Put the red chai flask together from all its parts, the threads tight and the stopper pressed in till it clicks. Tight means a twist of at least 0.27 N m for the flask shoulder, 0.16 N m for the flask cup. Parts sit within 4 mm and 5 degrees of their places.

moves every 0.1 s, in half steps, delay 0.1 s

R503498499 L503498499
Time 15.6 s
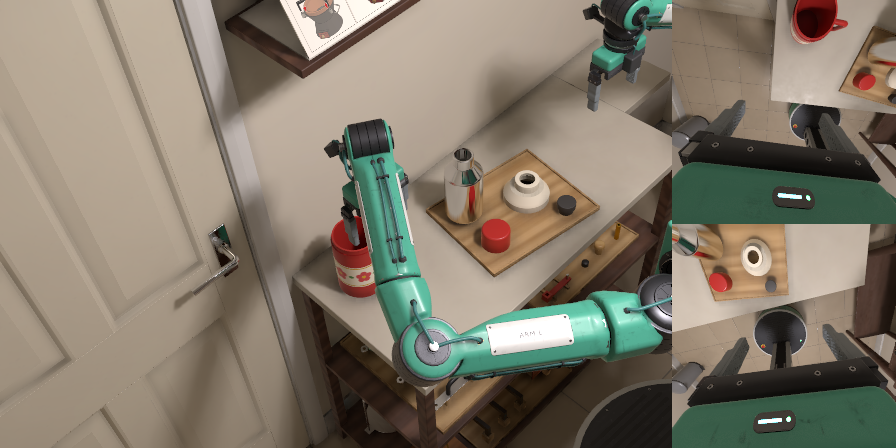C549 R611809592500600500578500563110e688792629 L487809516500600500578500563110e505794433

B501504504
B502514513
B504527525
L494502491 B506540537
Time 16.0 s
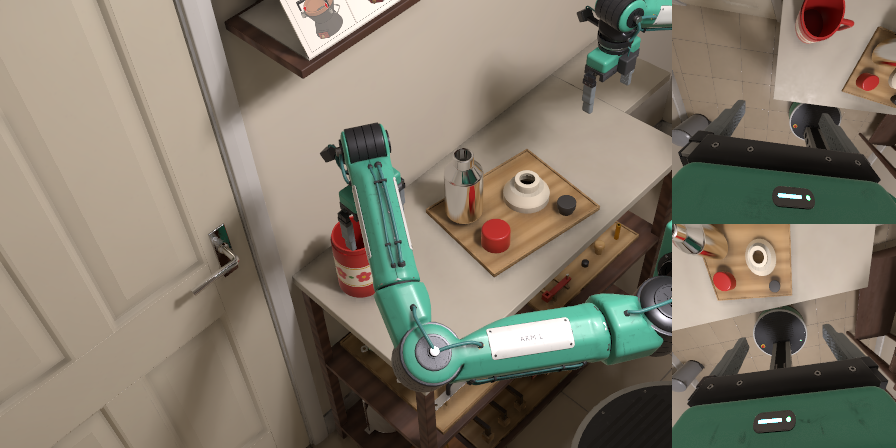C549 R603809588499600499575501566110e676792627 L482808507500600499575501566110e502794424

R490498489 B508550546
B508557553
B508559555
B508559555
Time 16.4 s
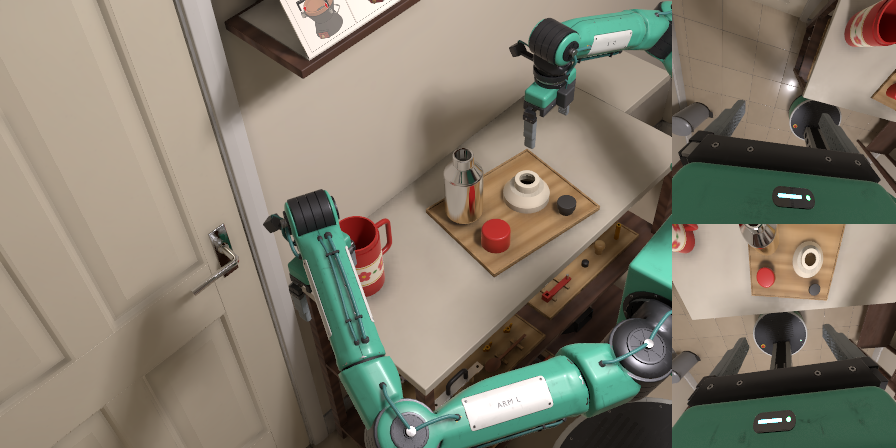C549 R564810564500600500565500576110e633792614 L457810465500600500564500577110e491794387

B508554551
B507547545
B506538536
B504525523
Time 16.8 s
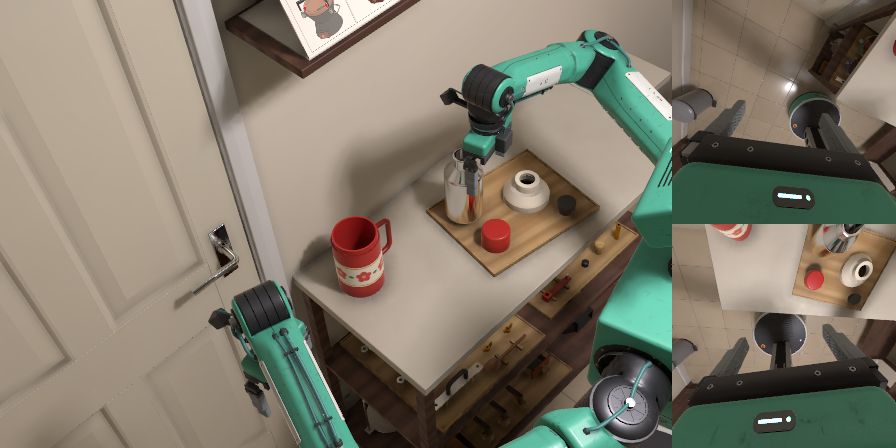C549 R536809538501600500554499584110e597792598 L443810425501600500553499585110e487794354

B502511510
hold
hold
hold
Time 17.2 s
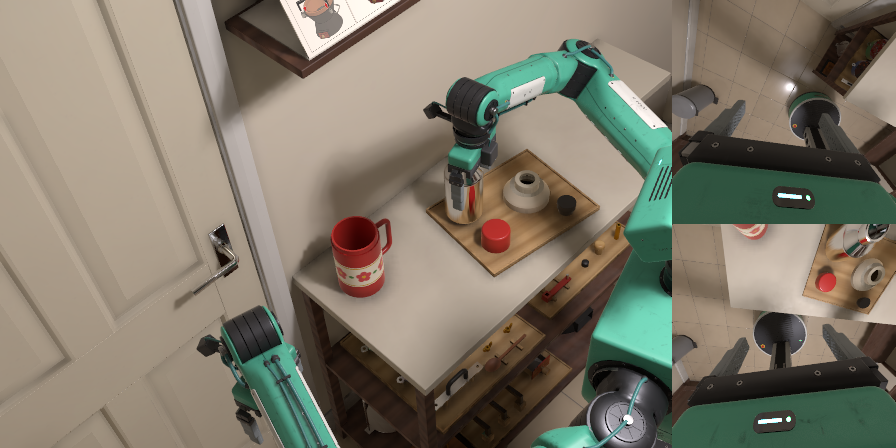C549 R533809536500600500552500585110e593792596 L443809422500600500552500585110e487794350

hold
hold
hold
hold
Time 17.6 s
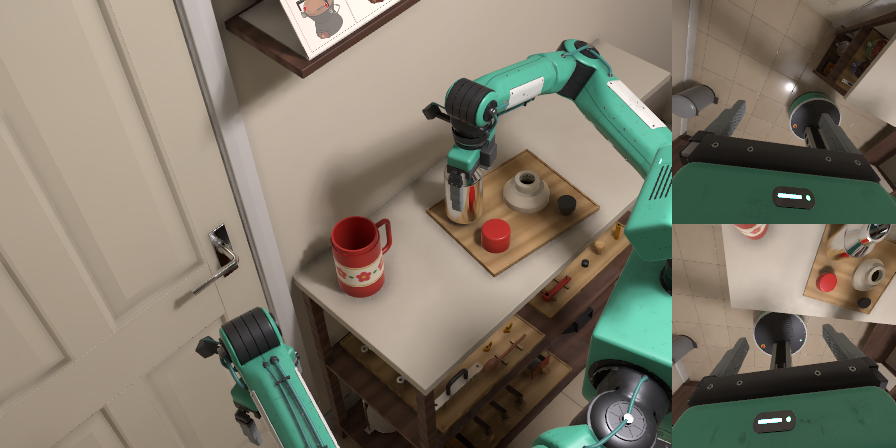C549 R532809535500600500552500585110e592792596 L442809420500600500552500586110e487794349

R506504513500500500462e509498504 L509500515501500503460e498494503
R504508524e522494510 L515506529504502505460e501486503
R504516545e543488518 L526516552506502509460e497492508
R506526568e565482525 L535528575507502514460e490502515
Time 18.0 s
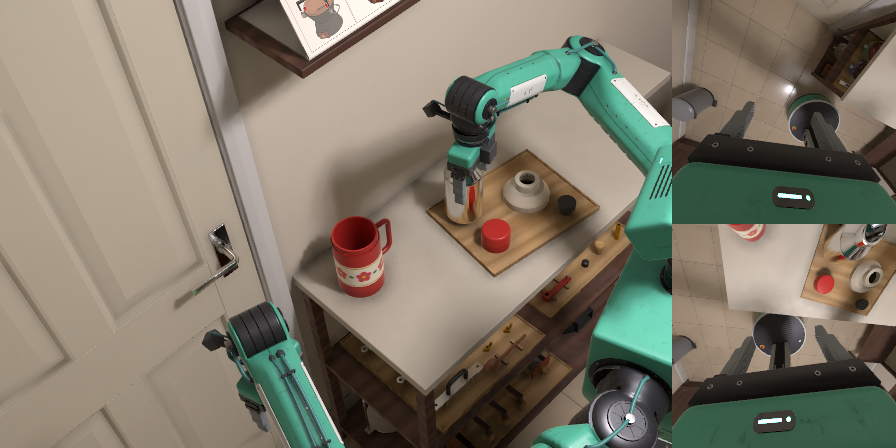C549 R533812540501600500552499585072e597791598 L444812427497600503552499585066e487792350

R508536591e581474526 L543538595510504518478
R508544603e580482523 L548542607513506520500
R507546607e570506521 L550546611514506519500
R505548606 L550546611514504519500
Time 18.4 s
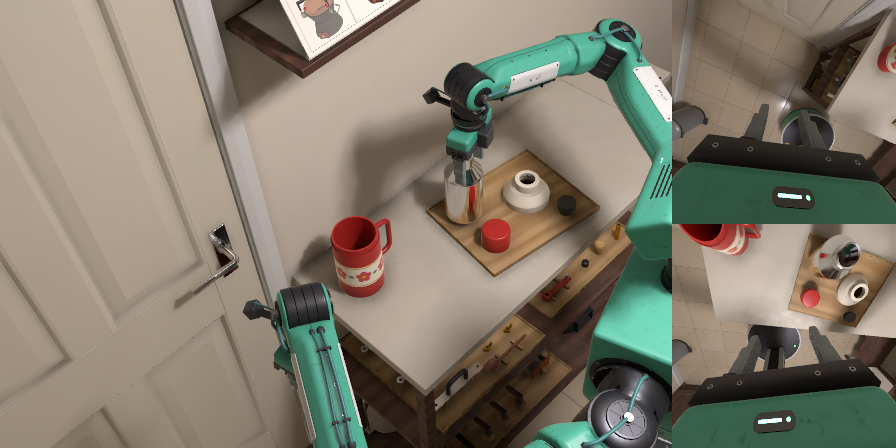C549 R534821561500600500552500585072e614788603 L454821449483598511555500583044e484794356

R505552606 L550548611514504519500
R506554601 L548548610514506519500
R507558600 L548548607516506520500
R506560594 L546546606516506520500
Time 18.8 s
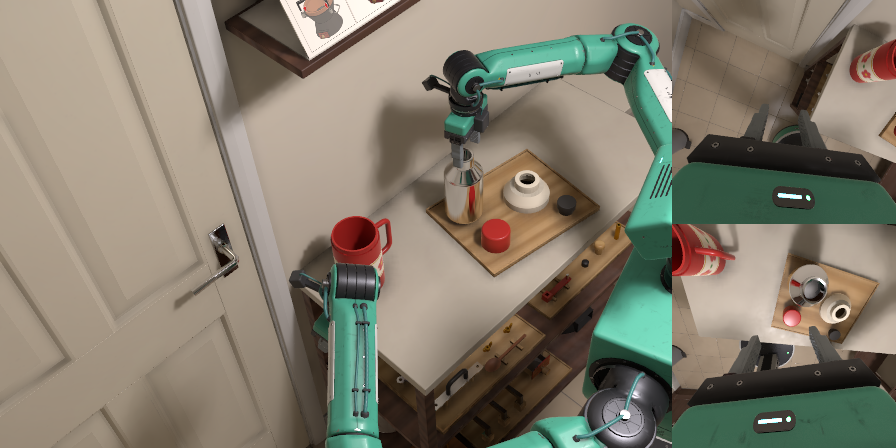C549 R535833584501600500552500585072e623796606 L464832473469593522558500581044e478797369

R504558579 L545546608516504520500
R501554560e512518503 L543546611516504520500
R502542534 L544548609514506519500
R501526513 L546548609514506519500
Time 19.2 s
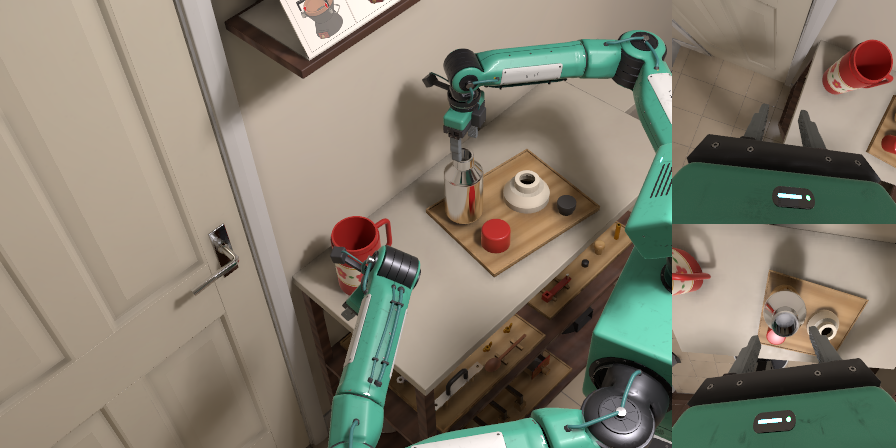C549 R535845598501600500552500585072e627800607 L474843497458585533561500579044e473802390

R502512501 L548548607516504520500e493534607
L546548609516504520500e499532612
R500498496499500502500e493506500 L545550608516506520500e508538610
Re496500500 L544552609517506518500e516548608
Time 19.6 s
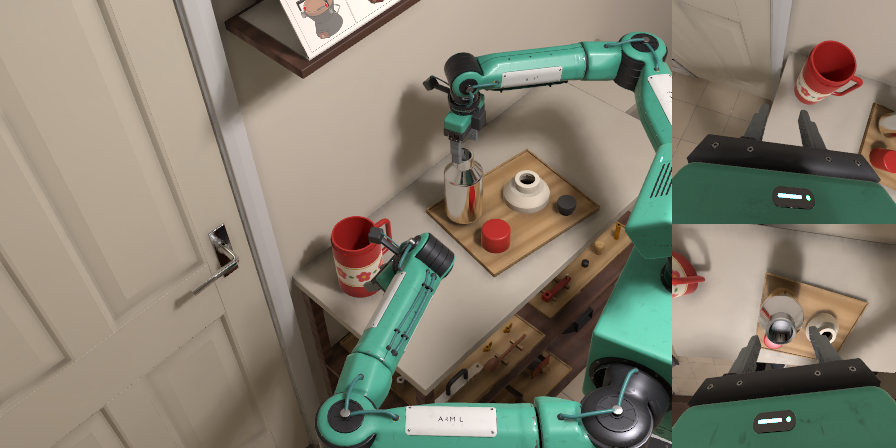C549 R535847599500600500552500585072e628802607 L484854521448574543564500577044e473810414

L541548610517504518500e523544608
L538550608516504520500e531550606
L536550609516504520500e537552600
L533550607517504518500e543548595
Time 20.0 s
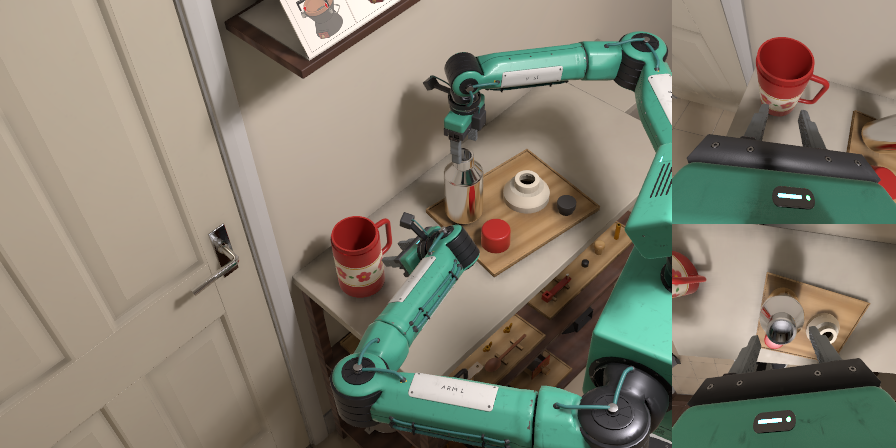C549 R535847599500600499552501585072e628801607 L493865546441561553567500575044e479820437

L525546597517504518500e545546581
L516540582514504516500e541540565
L505530555510504511500e529528543
L495516533506502506500
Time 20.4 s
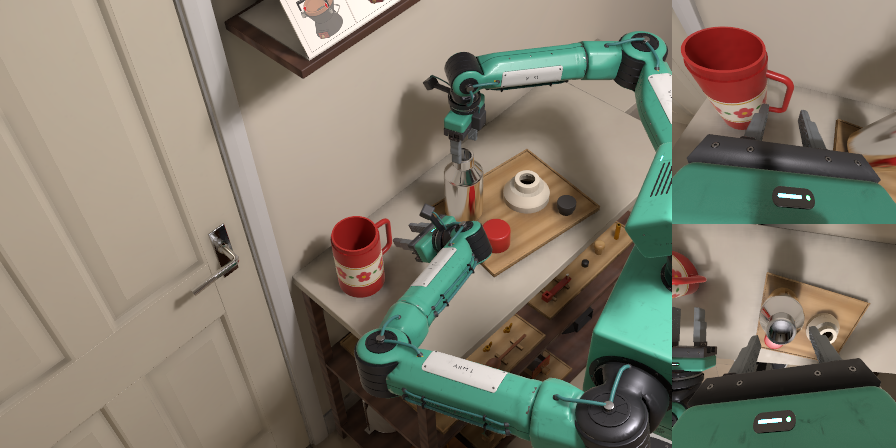C549 R535847599500600499552501585072e628801607 L497874564437549560569500573044e488828451

L491506513
L494500501502500501500
hold
R501498498
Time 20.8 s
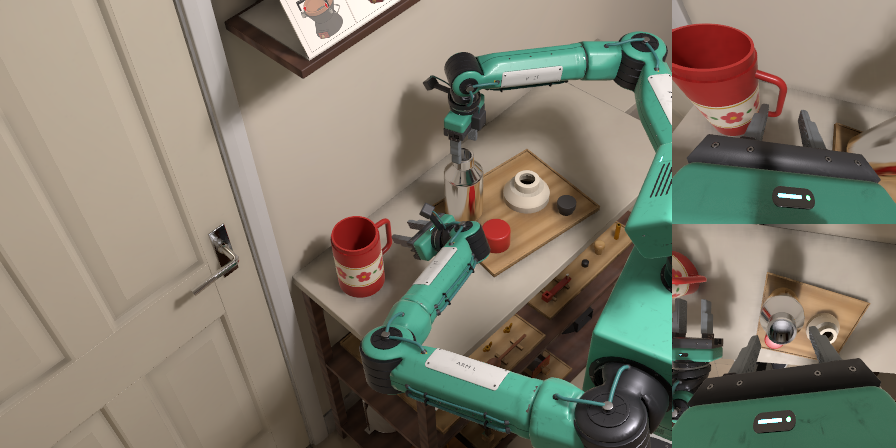C549 R535847599500600499552501585072e628801607 L496875566436547561569500572044e489829452

hold
hold
R500496496 L500496496
R500494493 L499494494
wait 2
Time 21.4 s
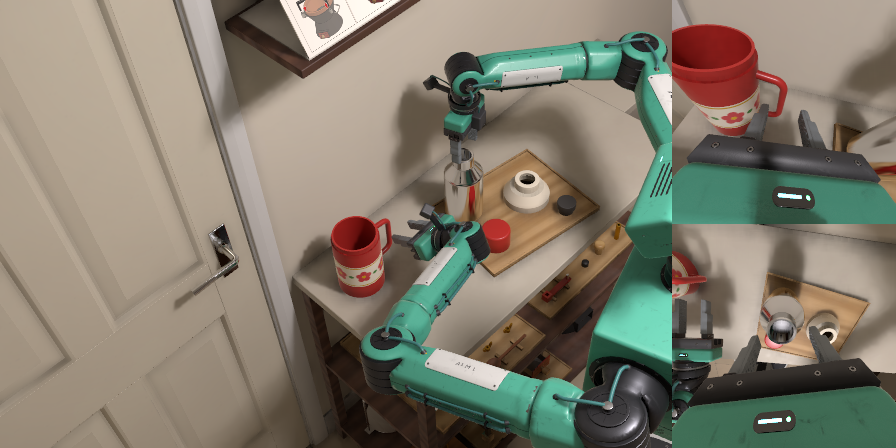C549 R535847598500600499552501585072e628801607 L496875566436547561569500572044e489828452

R501498498
hold
R499502497 L498502499
R500510496 L488510504
R500520496 L476518515
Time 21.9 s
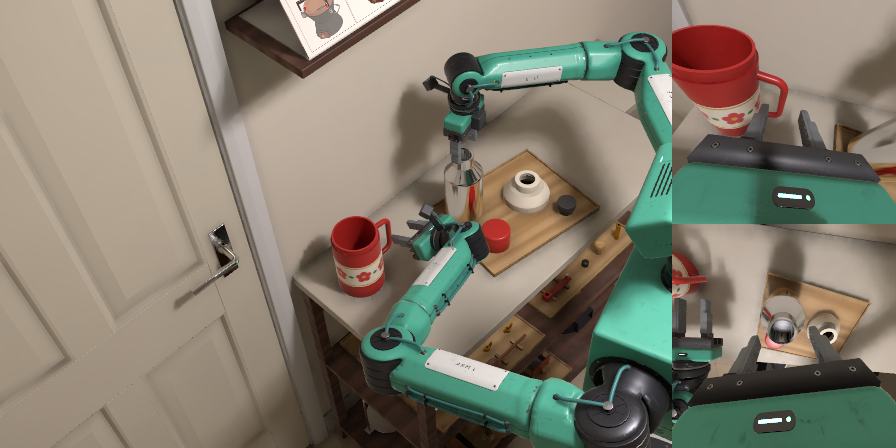C549 R535848598500600499552501585072e627801607 L495876567436547561569500572044e489829452

R498530496 L465526525
R498536496 L462528530e514510516
R498528496 L469522525
R500516496 L480510516
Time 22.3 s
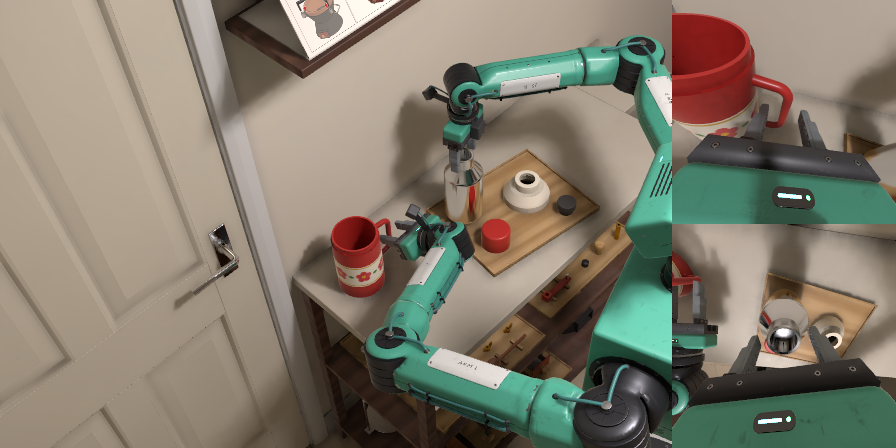C549 R534855598500600499552501585072e627804607 L487882573436547561569500572044e491831455

R500506496 L492504505
hold
L501498498
R502498497500500500469 L501498498500500500463
hold
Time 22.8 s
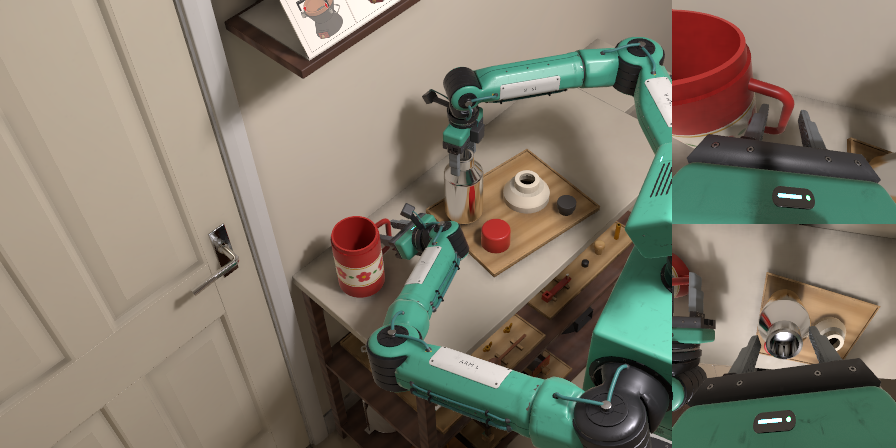C549 R534856598500600499552501585072e627804607 L486883574436547561569500572044e492832455

hold
hold
hold
R499496497500500500493
hold
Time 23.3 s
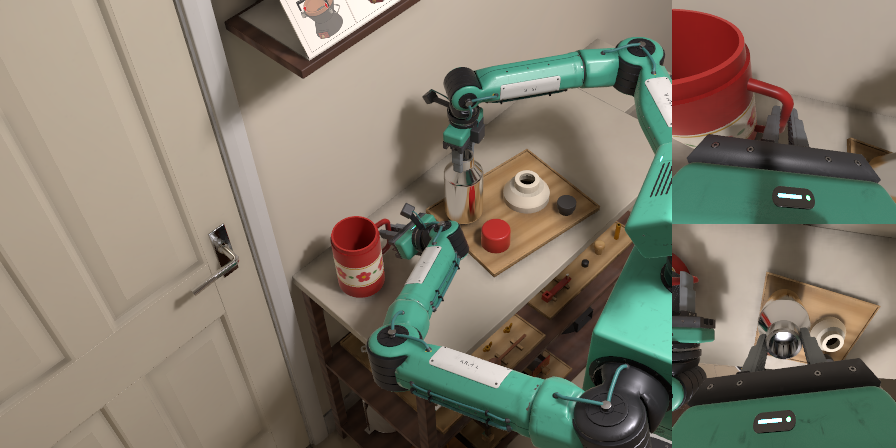C549 R534856598500600499552501585048e627804607 L486883574436547561569500572012e492832455

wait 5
R502494497
hold
hold
hold
R499482494 L502484497
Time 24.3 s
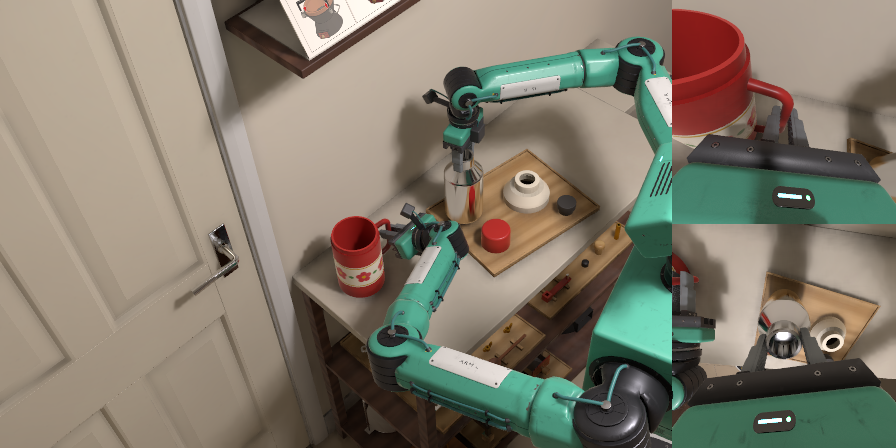C549 R534856598500600499552501585048e627804607 L486883574436547561569500572012e492832455

R495466490502498501500 L504474493
R483442475502496501500 L516472482
R472420458500496500500 L533476467e491490492
R458408444500496500500 L550484452e490494486
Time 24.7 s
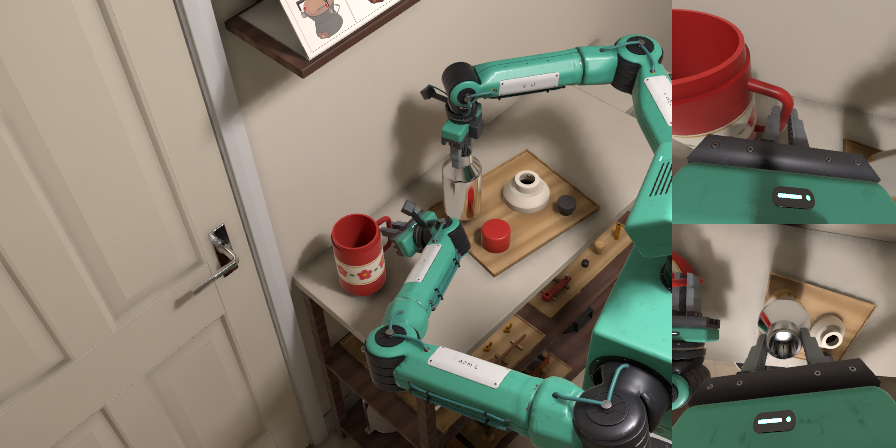C549 R532847595500600500551501586048e623800606 L489879572436547561569500572012e490830453

R447406430502494501500 L560494444e490504482
R440410423502492501500 L561500446e496510488
R438416422 L550504456e498510492
R435420420500494500500 L531508475e501510498
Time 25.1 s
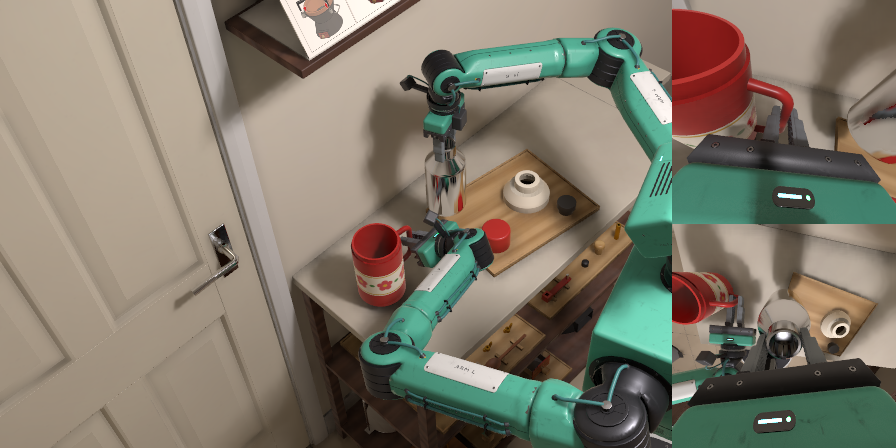C549 R520828580500600500547500589048e606791601 L501878561436547561569500572012e488831450

R433424416500492500500e413450453 L515516488e503510502
R432430413501494503500e420434446 L504518493
R433434412501494503500e422438440 L502514497
R431442408502494501500e416454431 L502506497
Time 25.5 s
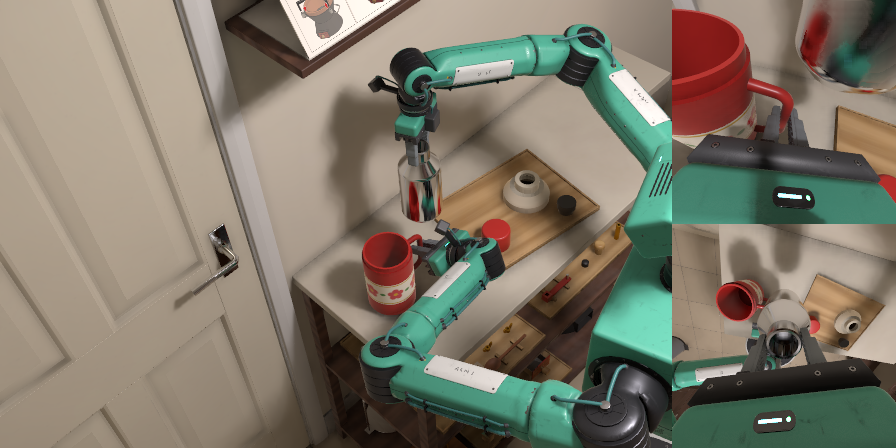C549 R505813562500600500542500591048e588778590 L503882559436547561569500572012e489833450

R429456407502494501500 L502500497
R436482415502494501500
R447510430499494502500
R469526459499496502500
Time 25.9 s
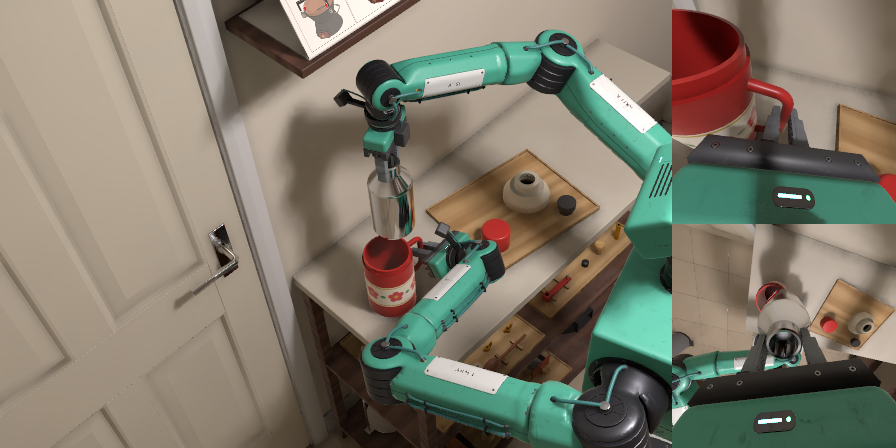C549 R490806544500600500538500592048e573774577 L503882559436547561569500572012e489833450

R489526484
R502514497
hold
hold
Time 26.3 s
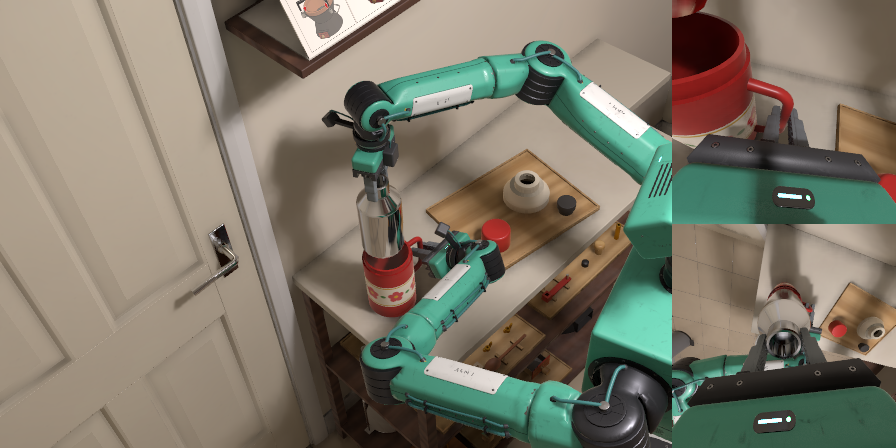C549 R487811540499600500537500593048e571776576 L503883559436547561569500572012e489833450

hold
hold
hold
R503498499
hold
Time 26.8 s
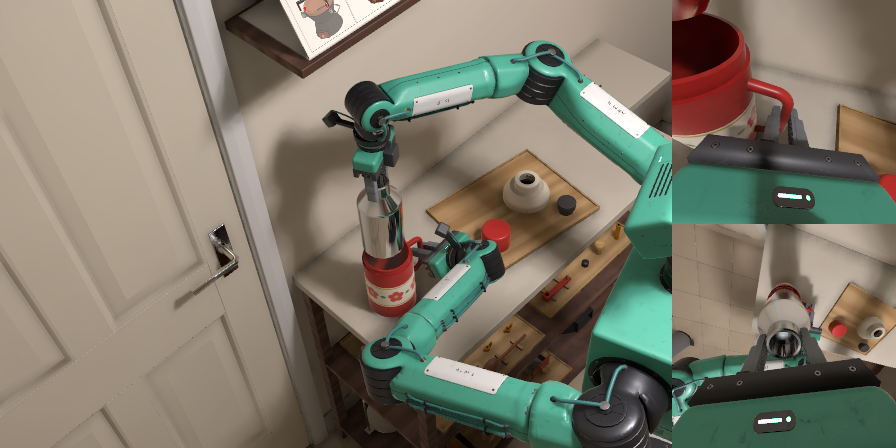C549 R487811540499600500537500593048e571776576 L503883559436547561569500572012e489833450

R504498498
hold
hold
hold
R503506495
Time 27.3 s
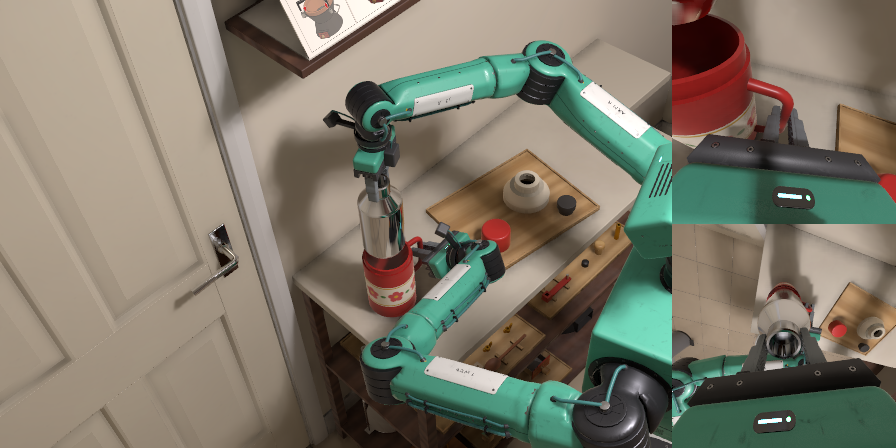C549 R487812541499600500537500593048e571777576 L503883559436547561569500572012e489833450

R503518492
R502530494
R502536497
R504542498
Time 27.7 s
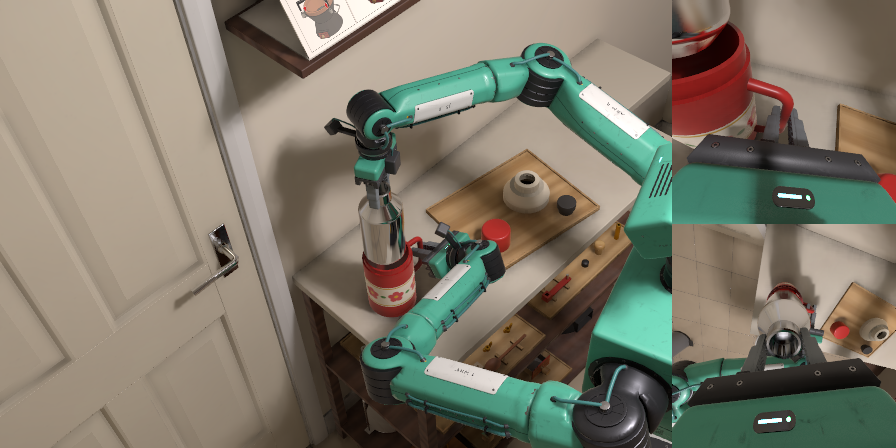C549 R487818540499600500537500593048e571780578 L503883559436547561569500572012e489833450

R504550498
R501564498
R499574497
R500578496e494538506
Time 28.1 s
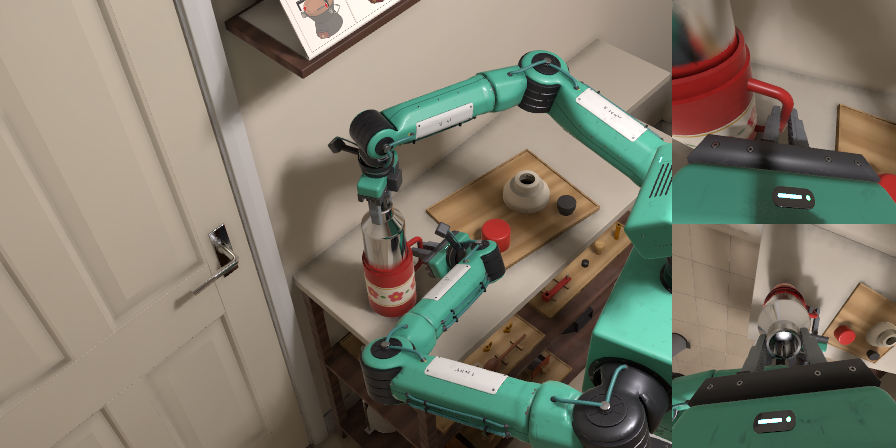C549 R487832540499600500537500593048e571787580 L503883559436547561569500572012e489833450

R502580497e497534505
R502576497e495538504 L504496498
R501568498
R501550498
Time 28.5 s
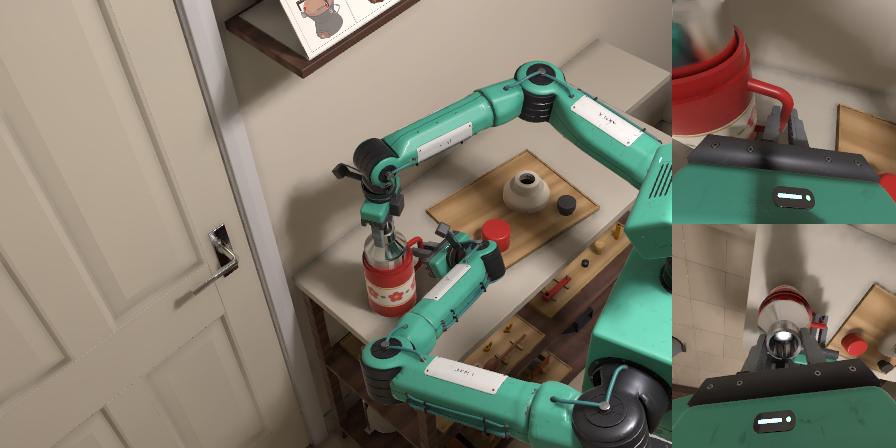C549 R487850540499600500537500593048e571795582 L504882559436547561569499572012e489833450

R502534497
R502520497
R501514498
R501506498
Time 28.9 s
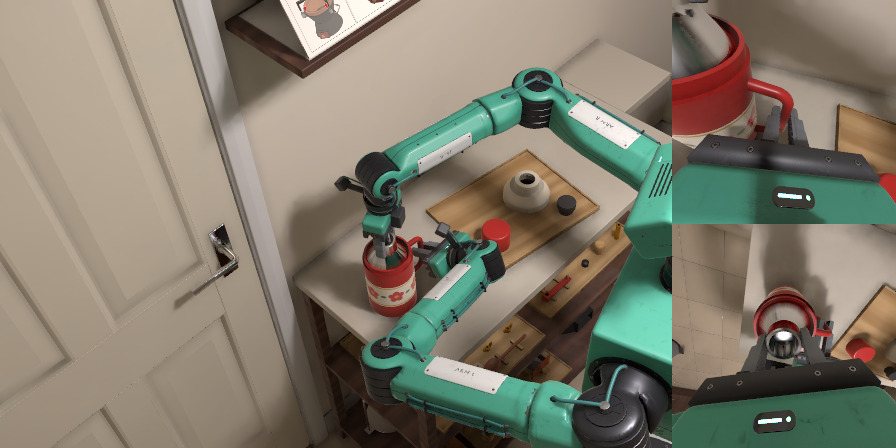C549 R487856540499600500537500593048e571798582 L504882559437547561569499572012e489833450

hold
R502498497
hold
R501500498500500500522
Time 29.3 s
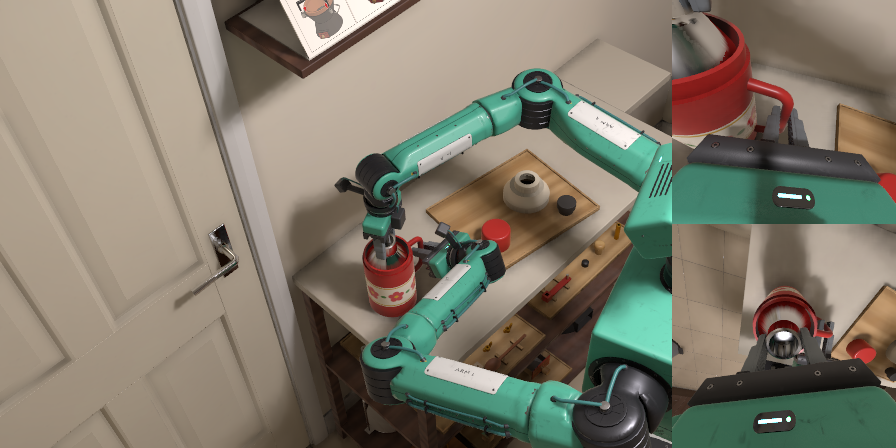C549 R487856540499600500537500593048e571798582 L504883559437547561569499572012e489834450

hold
hold
R502498497
R502496497500500500510
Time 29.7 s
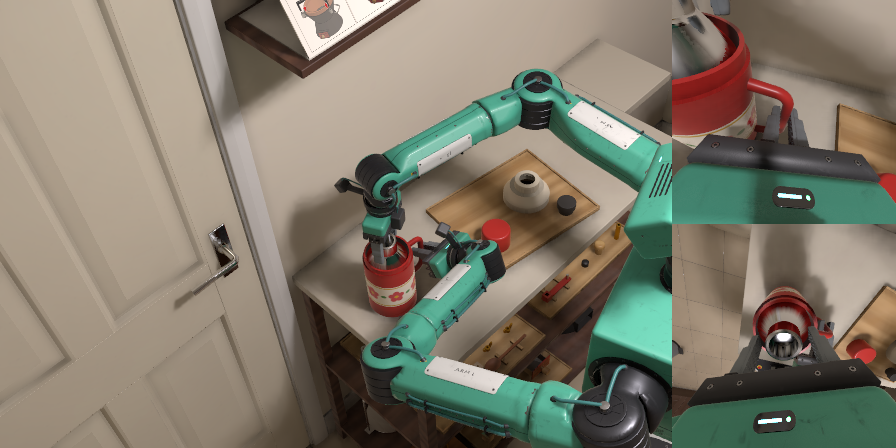C549 R487857540499600500537500593070e571798582 L504883559436547561569500572012e489834450

R504484498
R504470500
R515448510500498500500
R530432520
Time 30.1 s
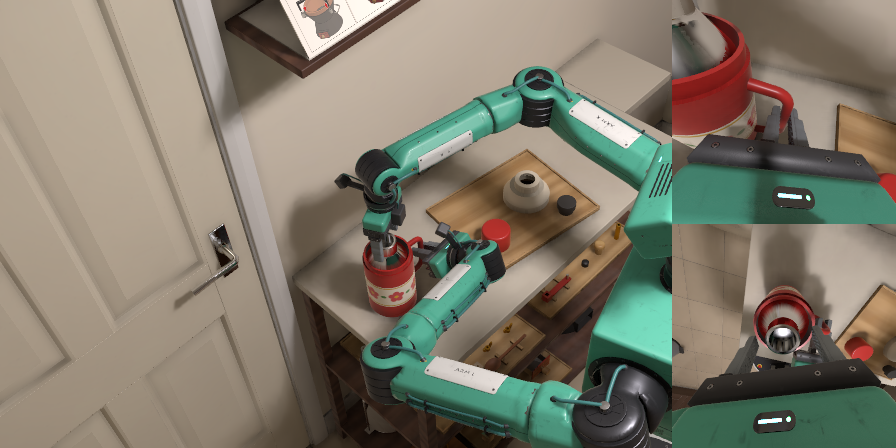C549 R488851541499600500536500593080e572796583 L504883559436547561569499572012e489834450

R557436541
R578452560500498500500
R592474571e586492555
R597494575e596500555
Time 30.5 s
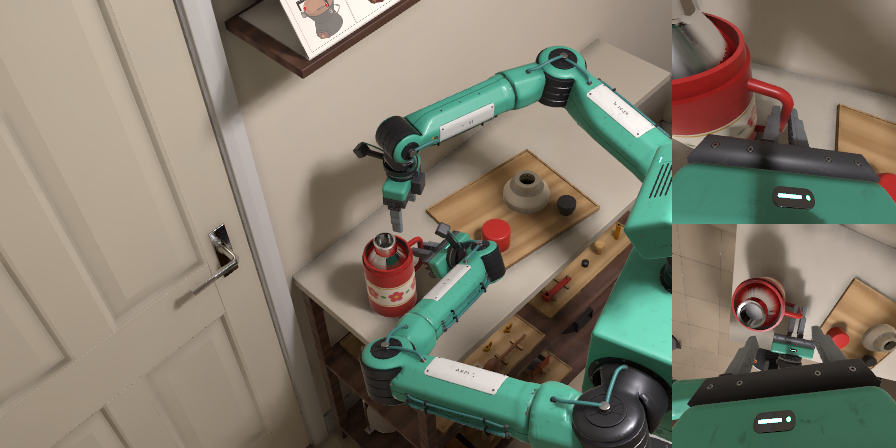C549 R504840553499600500535500594080e588791593 L504883559436547561569499572012e489833450

R597510575499498497500e601512551
R595520574e602518545
R593528570501498498500
R593534570
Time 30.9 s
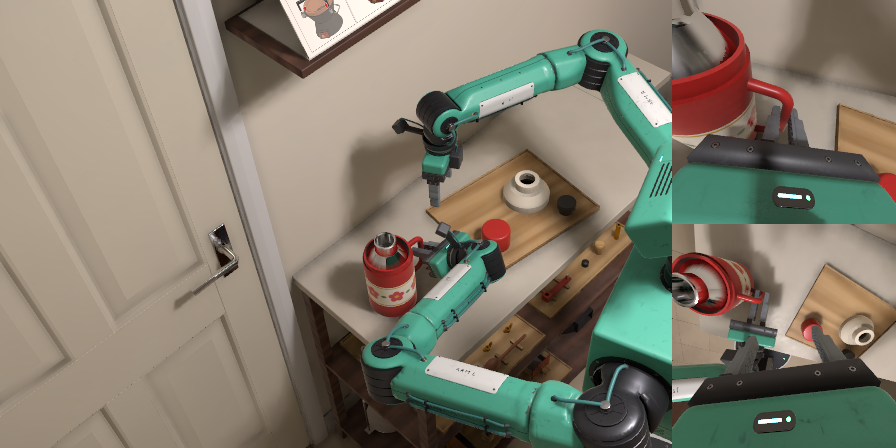C549 R524844569499600500534500594080e611794603 L504882559436547561569499572012e489833450

R590538568500498500500
R588540566
R588546566501498498500
R586550565
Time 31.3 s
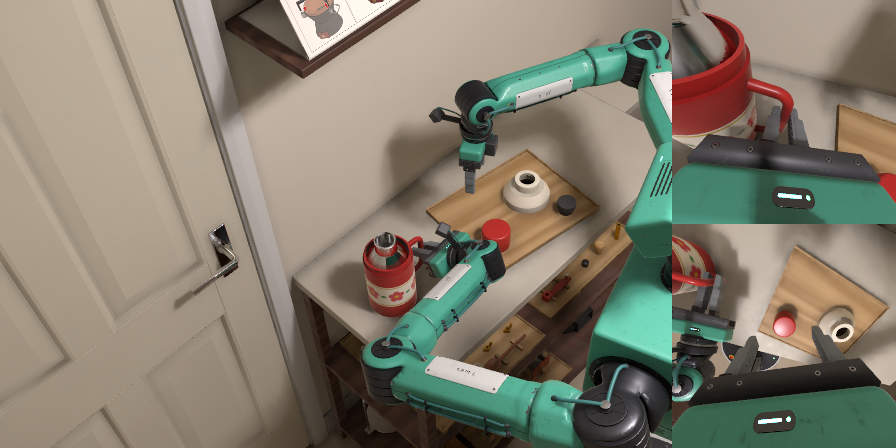C549 R544854585499600500533501594080e635801607 L504883559436547561569499572012e489834450

R586554565501498498500e594522499
R586556563e590520494
R582564560500498500500e583520489
R577568557
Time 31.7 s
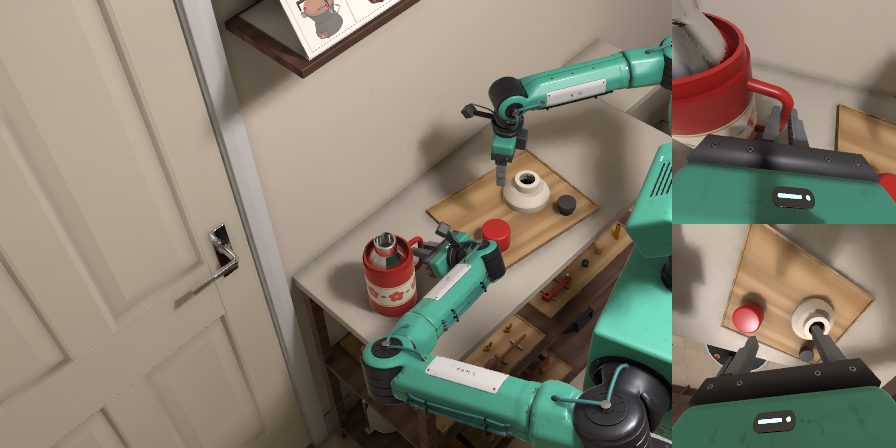C549 R562867599499600500531501595080e655806606 L504883559436547561569499572012e489834450

R564566548
R548560536501498498500
R529546521
R513528509
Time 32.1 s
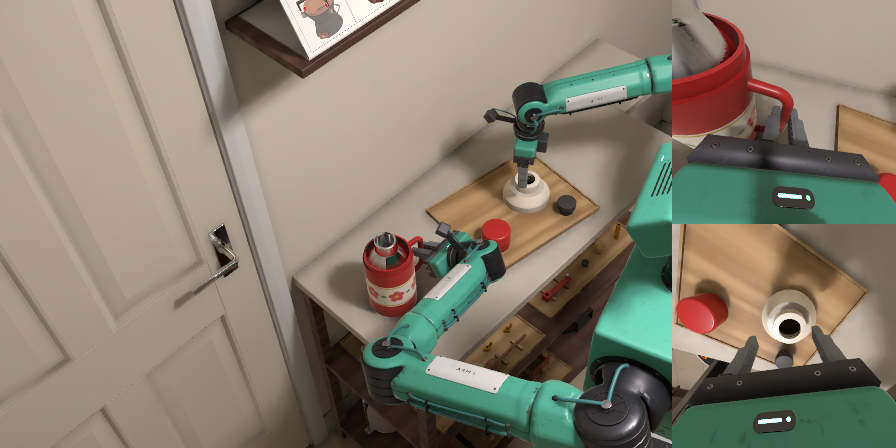C549 R573881608500600499530500595080e665809604 L504883559436547561569499572012e489834450

R504512500
hold
hold
hold
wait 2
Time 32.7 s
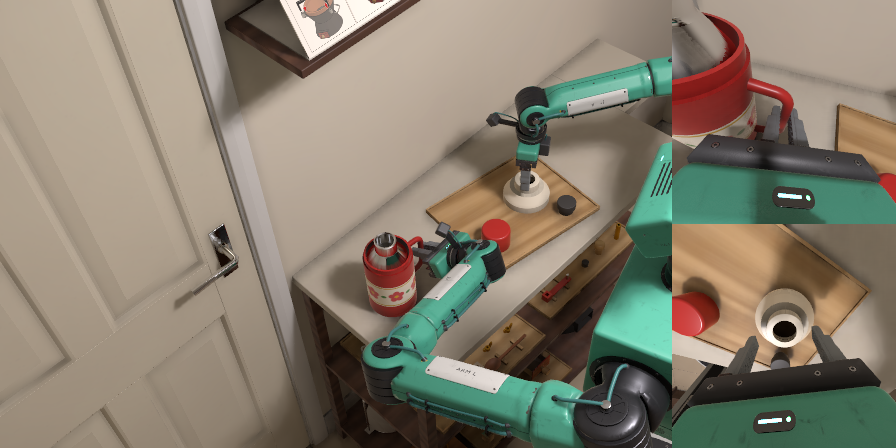C549 R574883608500600500530500595080e665809604 L504883559436547561569500572012e489834450

R498496496
hold
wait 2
R501504498
R503514499
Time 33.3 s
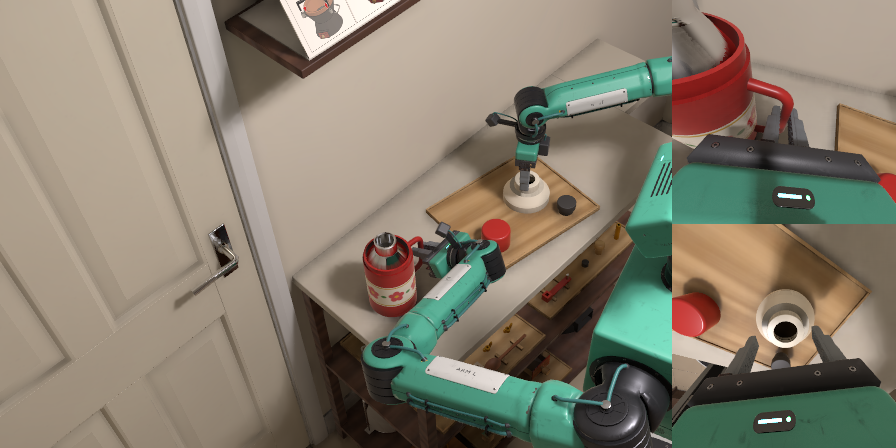C549 R573883608500600500530500595080e665809604 L504883559436547561569499572012e489834450

R503526499
R501532498
R501528498
R501518498
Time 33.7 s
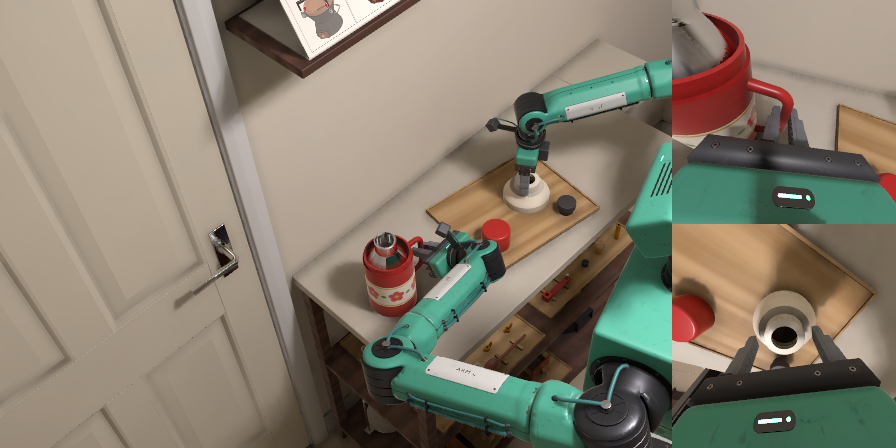C549 R573889608500600500530500595080e663811604 L504883559436547561569499572012e489834450

hold
R501500498
R501498498500500500470
hold
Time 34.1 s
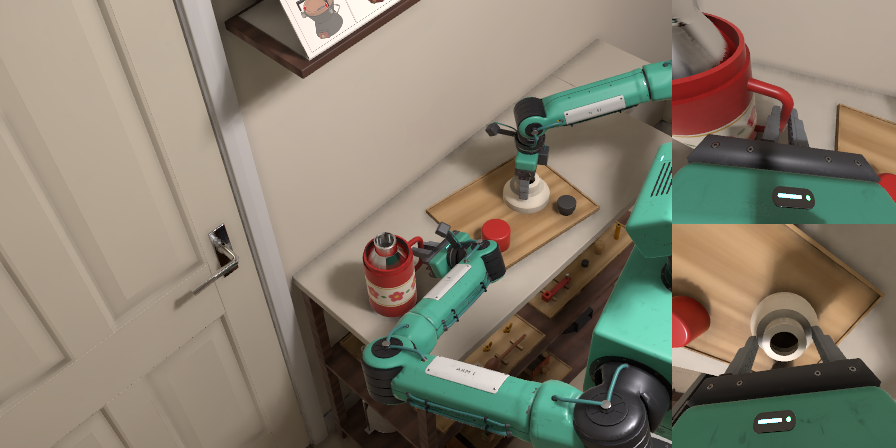C549 R573891609500600500530500595078e663811604 L504883559436547561569499572012e489834450

hold
hold
hold
hold
R499484494
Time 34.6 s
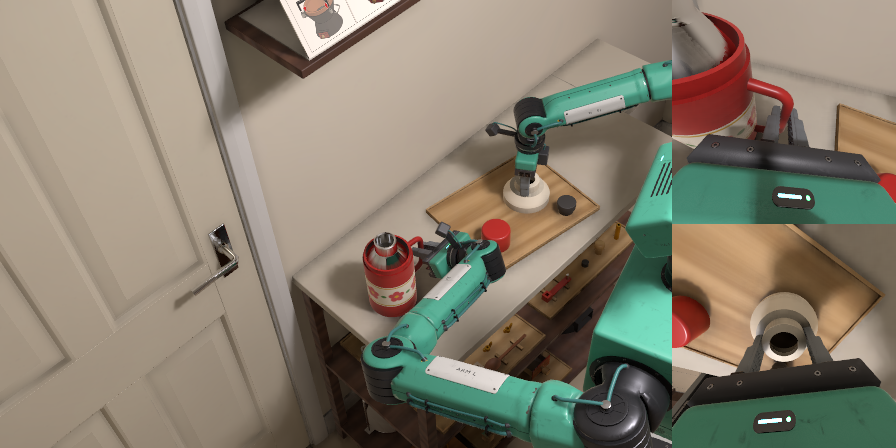C549 R573891609500600499530500595058e663811604 L504883559436547561569499572012e489834450

R494468491502498501500
R478448479501494503500
R461432468501492503500e470482509
R444420454502490501500
